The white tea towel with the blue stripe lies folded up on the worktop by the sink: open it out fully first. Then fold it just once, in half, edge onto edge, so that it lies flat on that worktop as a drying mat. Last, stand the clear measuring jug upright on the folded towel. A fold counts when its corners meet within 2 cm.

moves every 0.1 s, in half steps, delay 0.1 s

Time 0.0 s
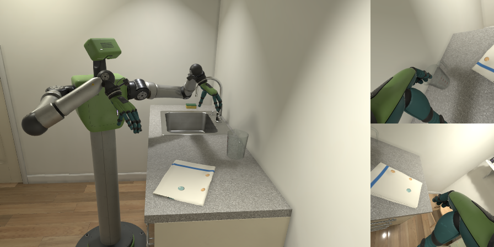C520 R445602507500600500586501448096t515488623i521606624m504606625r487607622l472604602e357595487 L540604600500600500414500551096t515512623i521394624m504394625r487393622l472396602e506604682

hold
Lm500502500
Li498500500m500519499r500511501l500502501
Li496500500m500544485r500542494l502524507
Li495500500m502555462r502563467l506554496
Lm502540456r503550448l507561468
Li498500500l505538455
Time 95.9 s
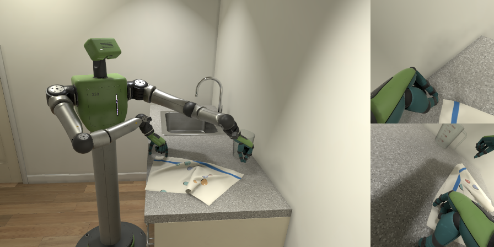C520 R471670574493600501599507486054t515499624i515594625m506544574r490540566l478539560e392627513 L581650530500600500400500494000t514462624i518451625m506457571r490459563l479461557e516611604

Lt501495499i500499500m500500499r500500499l500500499
R498502501t500505500i500494500 L500506500t501497499i501497500
R498490501t500511500i500489500e508486498 L500512500t501505500i500489502m500500501r500500501l500500501e501498502
R499482498499494503500t500511500i500488500 L500518500t500514500i499479502m500500503
R500480496500480500500t500511500i500489500 L498518501t500516500i497478501m500500504r500501503
R502488495502470499500t500510500i500488500 L495518503500498500500r500500502l500500502
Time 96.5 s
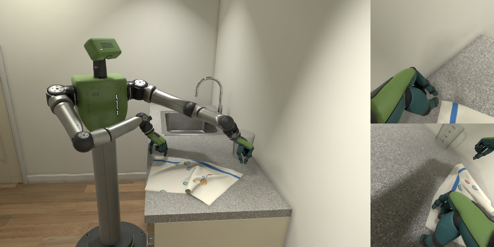C520 R471667573492600501599508489038t515510625i515583625m506544574r490540566l478539560e392624511 L581653530500600500400500494008t514470624i518438628m506457572r490459564l479461558e516611605

R503496492501464497500t500510500i500488500 L495518503t500505500i498495498r500500502
R502498490501460497500t500509500i500495500 L494518505500498500500t501500500i499500499
R500498491503458496500t500508500i500495500 L493518504500498500500
R502500490503458496500t501507499i501488498m500500499r500500499l501500499 L493520504500498500500
R501500488503460496500t501500500i500497500m500500501r500500501l501500500 L493520504500498500500t500499501i499500500
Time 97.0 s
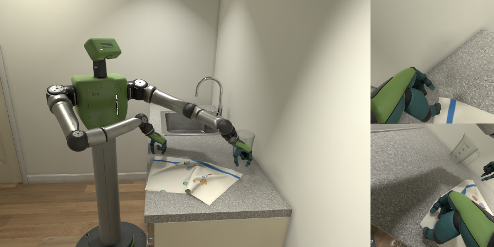C520 R471666571494600499597506525018t515524625i515570626m506544574r490540566l478539560e388621506 L579658531500600500400500492019t515477624i516429626m506457574r490459566l478461560e516614606

R501498488503460496500t500505499i500495499m500500501r500500501 L494518505500498500500
R502498490501458497500t499500500i499504500m500500501 L494518505500498500500
R502500490500458496500 L494520505500498500500t500499500
R502500490502460495500i500503501 L494520505500498500500
R502500490503460496500 L493518504500498500500
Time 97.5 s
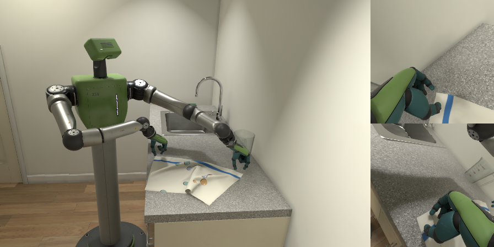C520 R471666569498600499580502560014t515526624i515567625m506543575r490540567l479539560e385619504 L577663532500600500401500490018t515476625i515429626m506457574r490459566l478461560e515617608

R500500491501458497500 L495518503500498500500
R501500493501466497500 L497514504
L496506502
L498502501
hold
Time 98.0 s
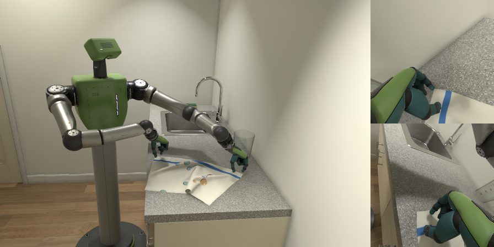C520 R472666567500600500562500578015t515526624i515568626m506543575r490540567l479539560e386620505 L576666533500600500401500489018t515475624i515429626m506457574r490459566l478461560e515618609

hold
R500506500 L497504504t500499500
R500514500 L495510507t501490498i501510498m500500499r500500499l501500499
R500518500 L497514506t500498500i500501500m500499500r500501500l501500500
R500516500 L499514503t501492498i501507498m500500499r500500499
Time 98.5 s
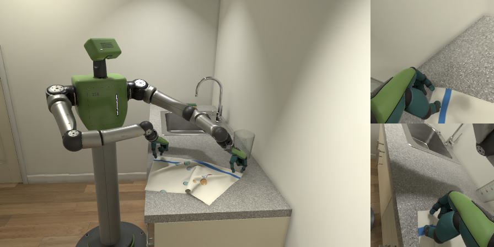C520 R472668567500600500562500578015t515526624i516568626m506543575r490540567l479539560e386621505 L576668534500600500401500489009t515470624i516434625m506457574r490460566l479461559e515619610

R499516498e500500500 L498514501t501482494i502517494m500500497r500500497l500500498
R499516498 L498514501t500498500i500502500m500500501r499500500l499500500
L500510500t500494499i500505499m500500499r500500499l500500499
Ri499500500 Lt499513504i498488504m500500502r500500502l500500502
Rt500500501
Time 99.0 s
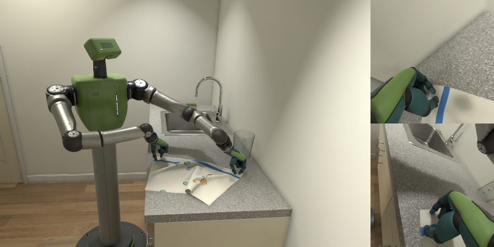C520 R472670567500600500562500578015t515525624i516568626m506543575r490540567l479539560e386621505 L575671534500600500401500489000t516462622i516442623m506456573r490460565l479461558e515620610

Rt501500501 Lt500513502i499489502l500500501
Lt499511501i499492501
R500508500t501499500
R500506500 Lt499508501
R500504500t501501500i500498500
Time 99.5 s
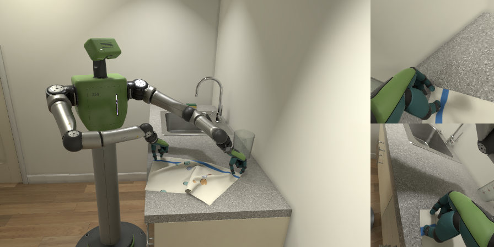C520 R472670567500600500562500578015t515526625i515568626m506543575r490540567l479539560e386621505 L575670534500600500401500489013t515473624i515433625m506456574r490460566l478461560e515620610

Rt500505500i500494500 Lt500498501i500504500
Lt500497501
Rt500505500i501493500 Lt500496500i500505500
Rt500505500i501493500 Lt500495500i500505500
Rt500505500i501493500 Lt500495500i500505500
Rt501505500i501493500 Li501505500
